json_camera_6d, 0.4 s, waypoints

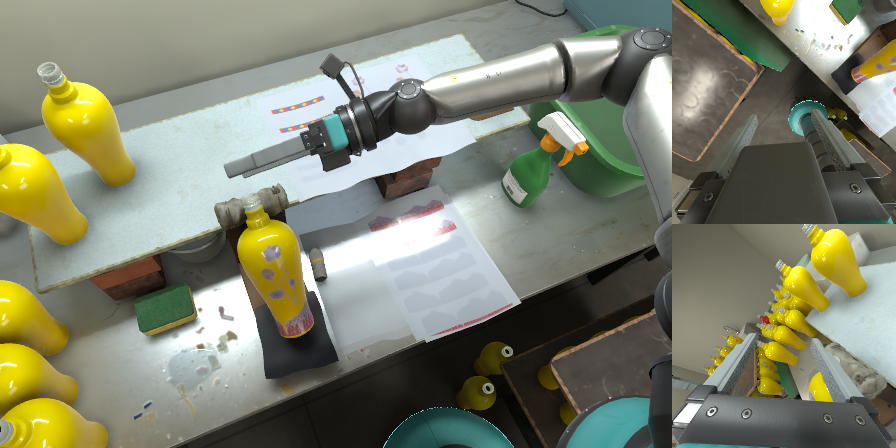R -120 -71 590, -94 34 3, 0 -10 99, 80. L -166 255 350, -3 47 88, 38 -81 44, 80. Camera 814, 3 -47 -88
{"right": {"position": [-0.120, -0.071, 0.590], "rotation": [-0.345, -0.934, -0.097, -0.001, -0.103, 0.995], "gripper": 0.080}, "left": {"position": [-0.166, 0.255, 0.350], "rotation": [-0.924, -0.350, 0.158, 0.383, -0.810, 0.444], "gripper": 0.080}}

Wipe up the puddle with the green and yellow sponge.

{"right": {"position": [-0.176, -0.024, 0.582], "rotation": [-0.532, -0.726, -0.436, -0.158, -0.421, 0.893], "gripper": 0.080}, "left": {"position": [-0.167, 0.255, 0.350], "rotation": [-0.923, -0.349, 0.159, 0.383, -0.810, 0.444], "gripper": 0.080}}
